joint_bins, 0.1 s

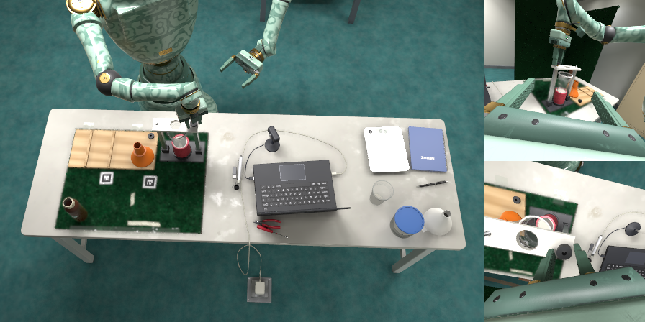R joints 85 9 -79 70 116 -118 -79, 538 -35 260, -2 -1 -100, 5 100 -2, 36. L joints 73 71 -115 107 -130 -54 35, 409 196 255, 37 -93 2, -93 -37 1, 110. Torso joints 341. Base. Camera 1413 -251 1801, -38 18 -91, 44 90 0

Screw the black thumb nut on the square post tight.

124 127 135 128 126 122 85 84 128 128 128 128 128 128 128 255 128 128 128 128
